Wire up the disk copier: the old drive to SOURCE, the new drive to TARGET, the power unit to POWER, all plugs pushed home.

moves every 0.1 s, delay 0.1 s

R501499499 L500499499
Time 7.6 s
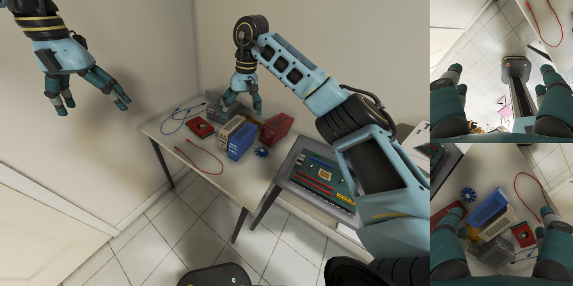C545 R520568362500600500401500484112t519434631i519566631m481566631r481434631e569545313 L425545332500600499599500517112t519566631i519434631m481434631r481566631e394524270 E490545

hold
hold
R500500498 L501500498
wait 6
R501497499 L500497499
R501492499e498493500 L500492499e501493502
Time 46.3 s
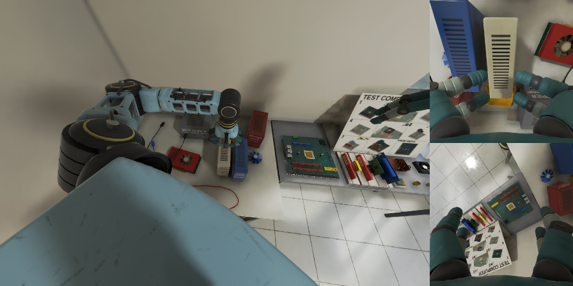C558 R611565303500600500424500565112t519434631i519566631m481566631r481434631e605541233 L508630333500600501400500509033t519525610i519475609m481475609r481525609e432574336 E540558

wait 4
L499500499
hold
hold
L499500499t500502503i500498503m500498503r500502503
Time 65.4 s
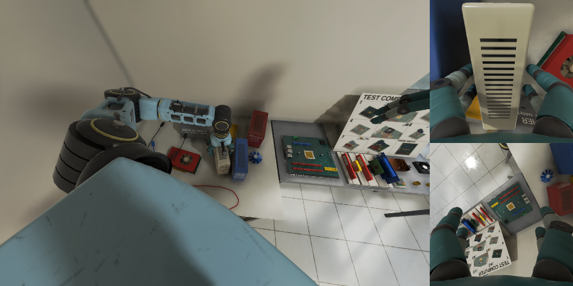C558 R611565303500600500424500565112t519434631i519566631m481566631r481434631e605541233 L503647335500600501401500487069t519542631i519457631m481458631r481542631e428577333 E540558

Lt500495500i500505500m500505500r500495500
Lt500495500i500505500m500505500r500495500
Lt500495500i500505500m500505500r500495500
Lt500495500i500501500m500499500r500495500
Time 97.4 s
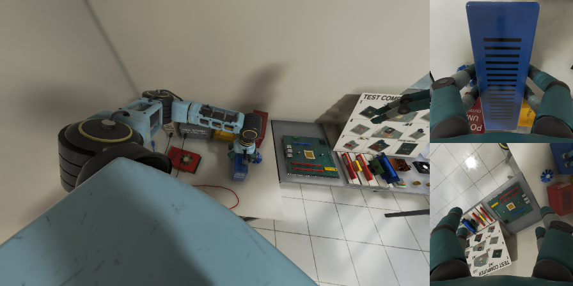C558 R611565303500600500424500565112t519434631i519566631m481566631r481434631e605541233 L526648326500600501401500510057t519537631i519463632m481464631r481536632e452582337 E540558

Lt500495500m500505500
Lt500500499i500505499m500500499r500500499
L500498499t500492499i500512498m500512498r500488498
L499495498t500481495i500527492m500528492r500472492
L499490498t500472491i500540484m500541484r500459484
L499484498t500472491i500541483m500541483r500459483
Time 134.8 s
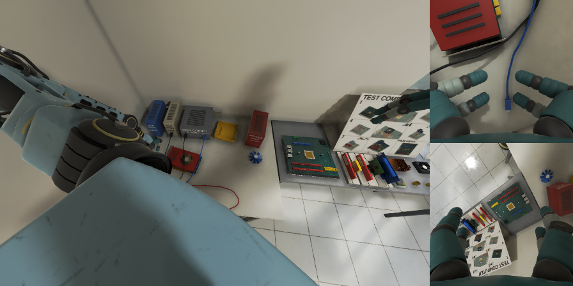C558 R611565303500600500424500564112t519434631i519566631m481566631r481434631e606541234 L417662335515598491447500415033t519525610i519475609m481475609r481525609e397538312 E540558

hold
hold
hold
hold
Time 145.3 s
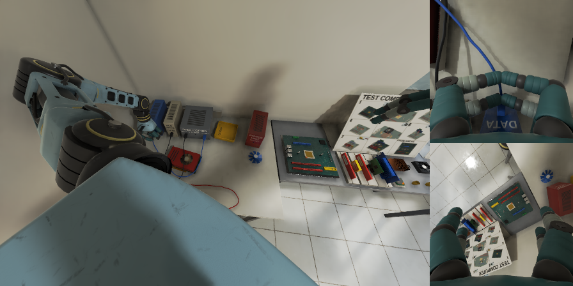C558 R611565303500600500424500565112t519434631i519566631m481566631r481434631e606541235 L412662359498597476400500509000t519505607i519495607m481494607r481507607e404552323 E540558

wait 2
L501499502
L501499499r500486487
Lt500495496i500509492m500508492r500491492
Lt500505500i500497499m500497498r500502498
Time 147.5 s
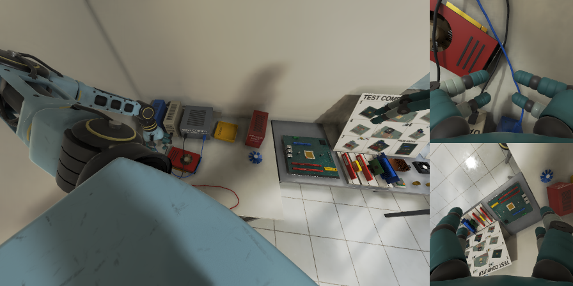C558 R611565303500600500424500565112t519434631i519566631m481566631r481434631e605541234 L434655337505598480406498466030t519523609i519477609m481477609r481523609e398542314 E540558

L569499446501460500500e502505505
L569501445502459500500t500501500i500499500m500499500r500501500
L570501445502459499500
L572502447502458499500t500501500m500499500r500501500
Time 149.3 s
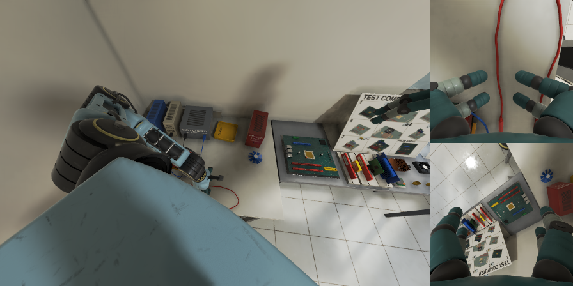C558 R611565303500600500424500565112t519434631i519566631m481566631r481434631e605541234 L488665298517599498487500401034t519525609i519475609m481475609r481525609e418574329 E540558

L499500500
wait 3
L492506501500499501500t500496500i500504500m500504500r500496500
L485512502500498501500t500497499i500505498m500505498r500495498
L481517502500497500500t500496500i500504500m500504500r500496500
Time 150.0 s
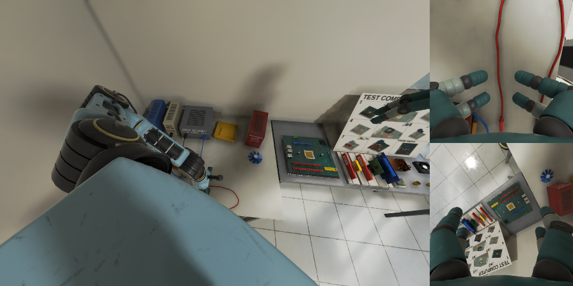C558 R611565303500600500424500565112t519434631i519566631m481566631r481434631e605541234 L486666298516599498488500401028t519522609i519478609m481478609r481522609e417573329 E540558

L483518502500497500500t500495500i500505500m500505500r500495500
L488517501i500504501
L494515500t500497499i500505498m500505498r500495498
L497510499t500499500i500501500m500501500r500499500
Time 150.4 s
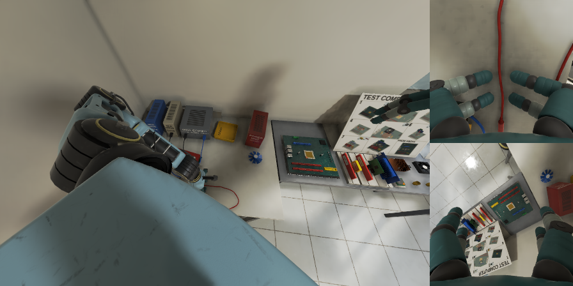C558 R611565303500600500424500565112t519434631i519566631m481566631r481434631e605541234 L482672299516599498491499400019t519518609i519483609m481483609r481517609e416574328 E540558

Lt500496498i500506497m500506497r500494497
L499502499t500500501i500500501m500500501r500500501
Lm500499501r500501501
Lt500501501
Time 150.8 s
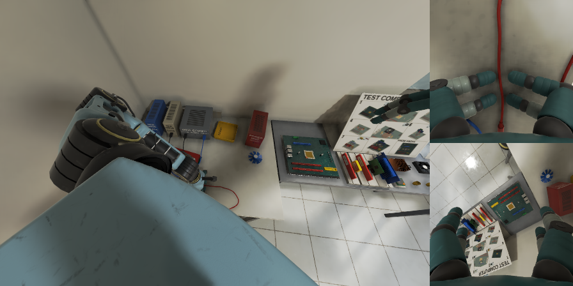C558 R611565303500600500424500565112t519434631i519566631m481566631r481434631e605541234 L482673299516599498491499400016t519516609i519485608m481485608r481515608e416574328 E540558

L500500499t500495500i500504501m500504501r500496501
Lm500504501r500496501
Lt500495500i500505500m500504501r500496501
Lt500495500i500505500m500504501r500496501
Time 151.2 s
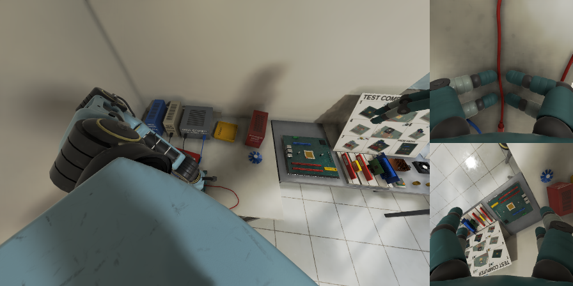C558 R611565303500600500424500565112t519434631i519566631m481566631r481434631e605541234 L482673299516599498491500400007t519512609i519488609m481489608r481512609e416574328 E540558

Lt500495500i500505500m500504501r500496501
Lt500495500i500505500m500504501r500495501
Lt500496500i500505500m500505500r500495500
L500499500t500499499i500502499m500501499r500499499
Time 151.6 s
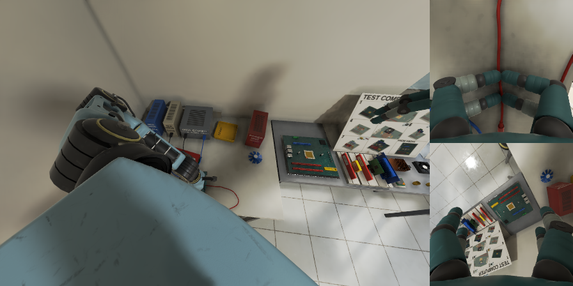C558 R611565303500600500424500565112t519434631i519566631m481566631r481434631e605541234 L482673299516599498491500400000t519506609i519493610m481493609r481507609e417574328 E540558

L501497500t500495496i500508494m500507495r500493495
L505494500t500491492i500514488m500513489r500487489e504498504
L511492499t500488490i500518484m500517485r500483485
L519493498
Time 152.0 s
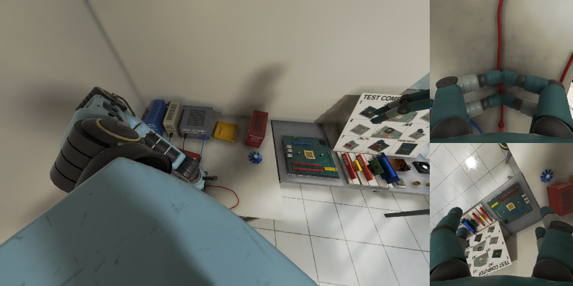C558 R611565303500600500424500565112t519434631i519566631m481566631r481434631e605541234 L483672299516599498491500400000t519505608i519495608m481495608r481505608e417574328 E540558

L527495497
L533498497
L535500497
L530503497
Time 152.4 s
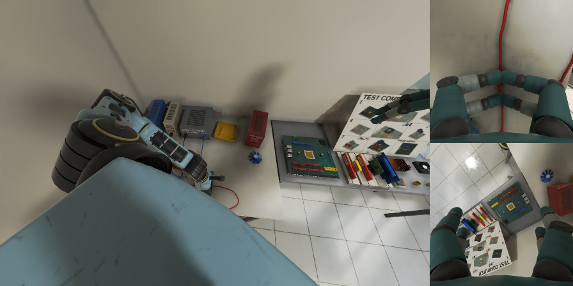C558 R611565303500600500424500565112t519434631i519566631m481566631r481434631e605541234 L492671299516599498491499400000t519505608i519495608m481495608r481505608e423579330 E540558

L523504497i500516485m500515486r500485486
L514504498t500495495i500510490m500509491r500491491
Lt500506499i500496497m500496498r500504498
Lt500513501i500487500m500486501r500513501
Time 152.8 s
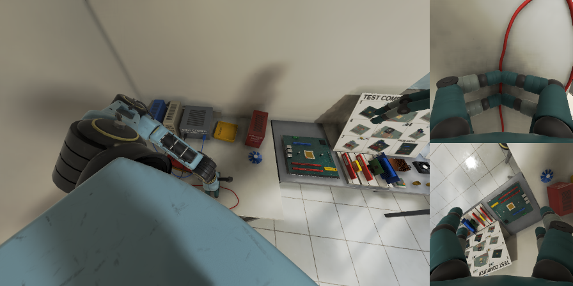C558 R611565303500600500424500565112t519434631i519566631m481566631r481434631e605541234 L498672298516599498491499400000t519506607i519495607m481494607r481506607e428582331 E540558

Lt500513502i500486502m500486502r500514502
Lt500509502
hold
hold
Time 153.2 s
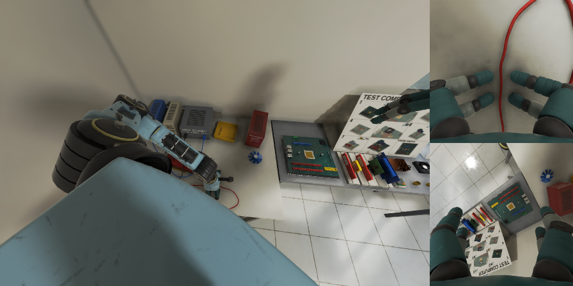C558 R611565303500600500424500565112t519434631i519566631m481566631r481434631e605541234 L498672298516599498491499400022t519519609i519481609m481481609r481519609e428582331 E540558

L499499499
L499493500
L497487500t500504500i500496500m500496500r500504500
L491481500
L484480500t500505500i500495500m500495500r500505500
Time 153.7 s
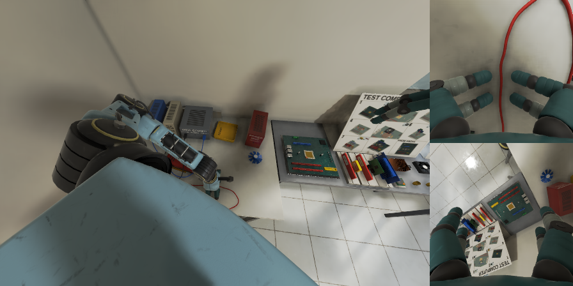C558 R611565303500600500424500565112t519434631i519566631m481566631r481434631e605541234 L498670298516599498491500400026t519521609i519479609m481479609r481521609e427581331 E540558

L479482500
L478486500
L483492500
hold
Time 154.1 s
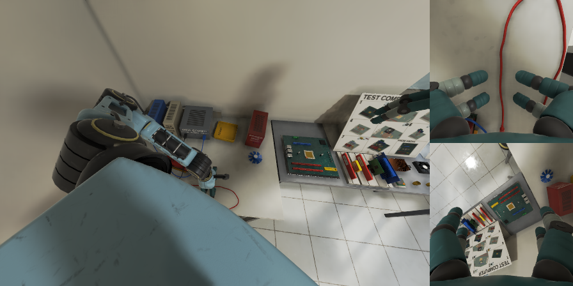C558 R611565303500600500424500565112t519434631i519566631m481566631r481434631e605541234 L492664299516599498491500400033t519525609i519475609m481475609r481525609e421575330 E540558

L496498500
hold
hold
hold
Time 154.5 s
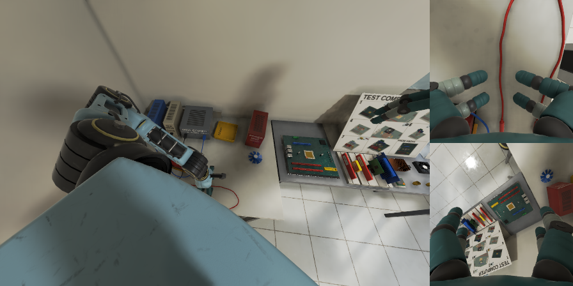C558 R611565303500600500424500565112t519434631i519566631m481566631r481434631e605541234 L490664299516599498491499400034t519525609i519475609m481475609r481525609e420575330 E540558

L489500499503501499500t500499500i500501500m500501500r500499500
L477501498506501499500t500497499i500504498m500505498r500495498
L462504498509502499500t500496500i500504500m500504500r500496500
L453506499511502499500t500496498i500506497m500506497r500494497
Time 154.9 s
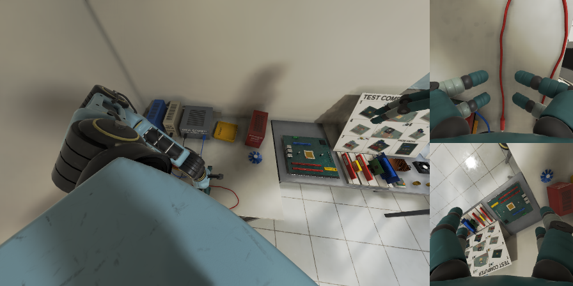C558 R611565303500600500424500565112t519434631i519566631m481566631r481434631e605541233 L485664299517599502490504401028t519523609i519478609m481478608r481522608e416572328 E540558

L452510500511502499500t500496500i500504501m500503501r500496501
L457513501509502499500t500497499i500504499m500504499r500496499
L468516501t500493496i500509495m500509495r500491495
L478517501503501500500t500499500i500502500m500501500r500499500
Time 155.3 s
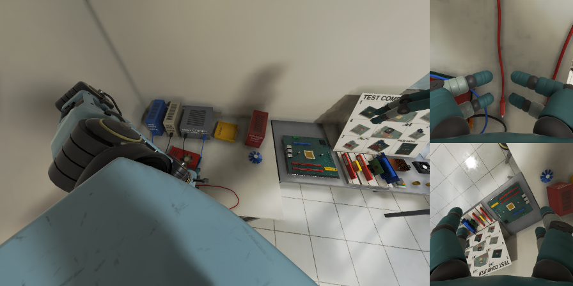C558 R611565303500600500424500565112t519434631i519566631m481566631r481434631e605541234 L472668300519598512488514402017t519517607i519484607m481484607r481516607e410568325 E540558

L487516500t500497499i500505498m500505498r500495498
L493514500t500500501i500500502m500499502r500501502
Lt500497499i500504499m500504499r500496499
L498505499t500501502i500496503m500497503r500503503
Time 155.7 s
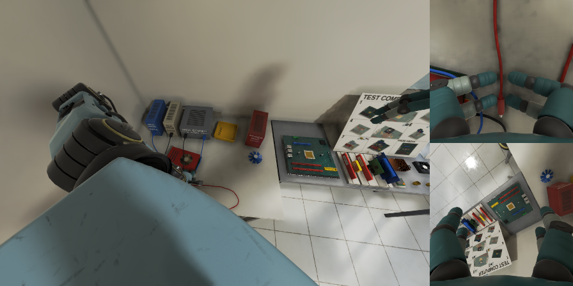C558 R611565303500600500424500565112t519434631i519566631m481566631r481434631e605541234 L469673300518597513488515402012t519515607i519487607m481487606r481513606e410569324 E540558

hold
Li500496502
Lr500505503
hold
Lt500495500i500505500m500505500r500499503
Lr500498502
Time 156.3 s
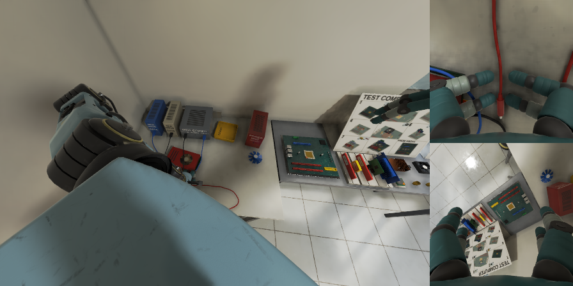C558 R611565303500600500424500565112t519434631i519566631m481566631r481434631e605541234 L468673300518598513487515402017t519516609i519483609m481484609r481513607e410569324 E540558

Lt500495500r500497502
Lt500495500i500505500m500505500r500497502
Lt500495500i500505500m500505500r500497502
Lt500495500i500505500m500499500r500502502
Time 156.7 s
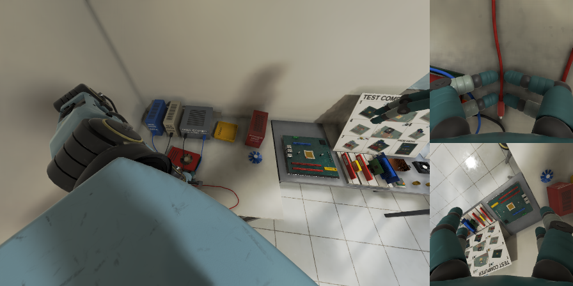C558 R611565303500600500424500565112t519434631i519566631m481566631r481434631e605541234 L468673300518598513488515402003t519509609i519490609m481489609r481510607e410569325 E540558

Lt500496500i500505500
Lt500500499i500501499m500503498r500499500
L500499499t500497496i500506494m500510494r500493496
L501499499t500493493i500512489m500515489r500487491
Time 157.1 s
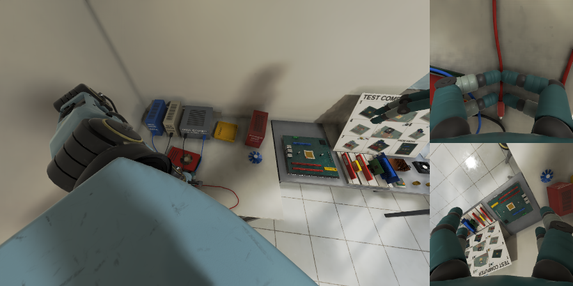C558 R611565303500600500424500565112t519434631i519566631m481566631r481434631e605541234 L468673300518598513488515402000t519506609i519493609m481490609r481509607e410569324 E540558

L501498499t500489491i500516485m500517485r500484487
L501497499t500491494i500513489m500514489r500487490
L501497499t500492494i500512490
L500496499t500492494i500513489r500487490
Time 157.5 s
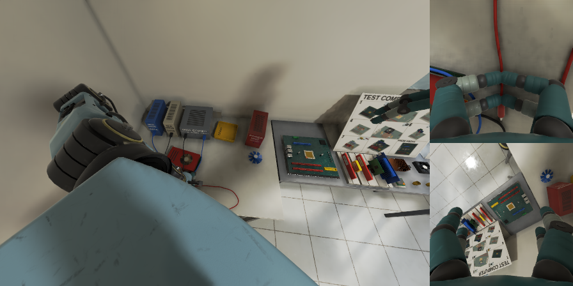C558 R611565303500600500424500565112t519434631i519566631m481566631r481434631e605541234 L469673300518597513487515402000t519505607i519495607m481494607r481507607e410569324 E540558

L500496499t500491493m500514488r500486489
L499496499i500514488m500515487r500486488
L499495499t500490492i500515487m500515486r500485487
L499491500499500500500r500485486
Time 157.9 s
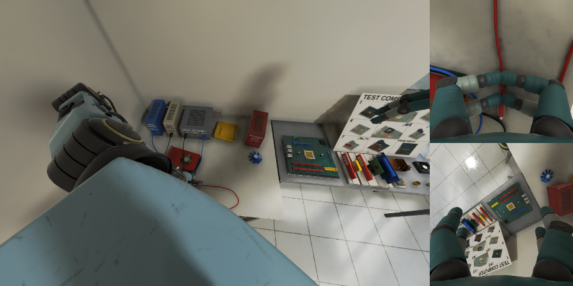C558 R611565303500600500424500565112t519434631i519566631m481566631r481434631e605541234 L469671300518597513487515402000t519505607i519495607m481494608r481506608e409568324 E540558

L500486503496500500500m500516485
L503479509492500501500
L506474514489500502500
L507474515489500502500
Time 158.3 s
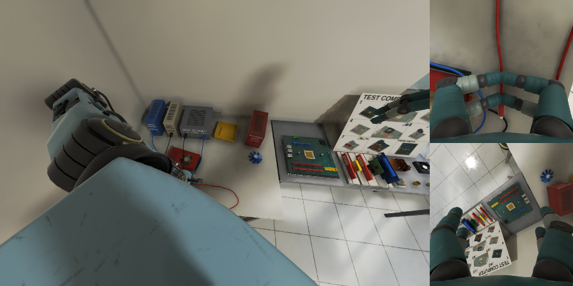C558 R611565303500600500424500565112t519434631i519566631m481566631r481434631e605541234 L469667301518598508487511401000t519505607i519495607m481494608r481506608e407562324 E540558

L507478513490500501500
L505486508
hold
hold
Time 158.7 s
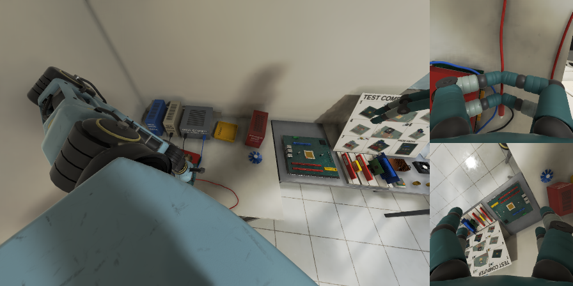C558 R611565303500600500424500565112t519434631i519566631m481566631r481434631e605541234 L471661305516599498487501401000t519505607i519495607m481494608r481506608e405557324 E540558

hold
L500499499
hold
hold
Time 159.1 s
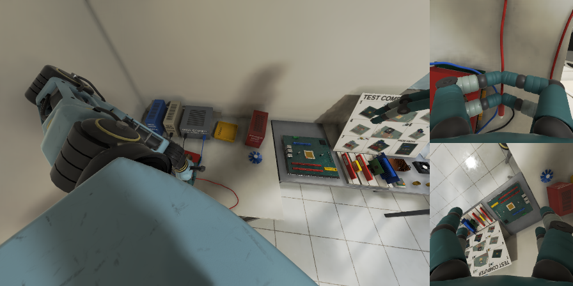C558 R611565303500600500424500565112t519434631i519566631m481566631r481434631e605541234 L471660305516599498487500401000t519505607i519495607m481494608r481507608e405557324 E540558

hold
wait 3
L501497504500507500500
L501496510500515500500
L502496519500527499500
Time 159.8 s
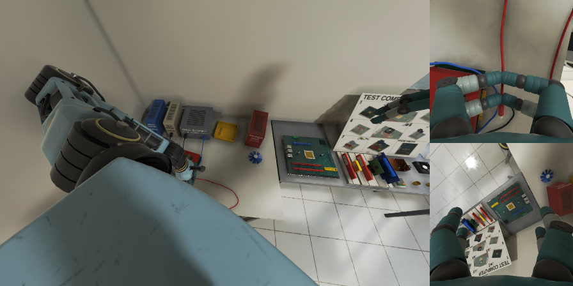C558 R611565303500600500424500565112t519434631i519566631m481566631r481434631e605541234 L471660306516599497484500401000t519505607i519495607m481494608r481507608e405556324 E540558

L502498526499538499500
L503499533499545499500
L504499538499549499500
L505498541499551499500
